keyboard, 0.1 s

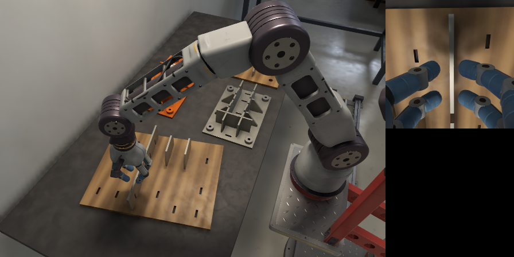R -178 723 452, 0 100 0, -98 0 19, 18, tips 18 -17 147, 18 17 147, -18 17 147, -18 -17 146. Base. Camera 840, 0 75 66, 100 0 0

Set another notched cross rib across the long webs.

> f1 s1 x1
